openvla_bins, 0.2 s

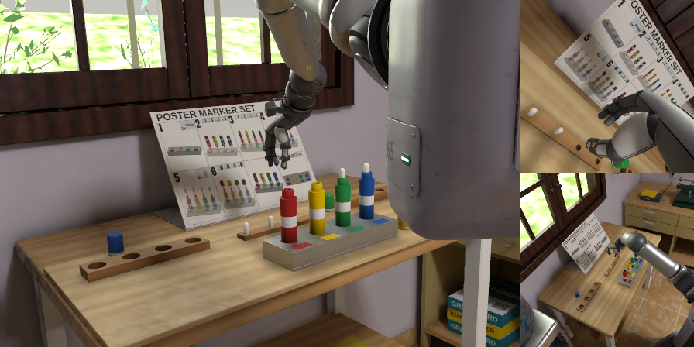R 39 -24 1066, 4 98 21, -48 -16 86, 28, tips 13 19 104, 20 60 106, 6 60 105, -9 34 55. Base. Camera 365, -4 -98 -21

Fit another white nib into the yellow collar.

120 152 136 128 128 128 91 128 128 128 128 128 128 128 128 128 128 128 128 128 128 128
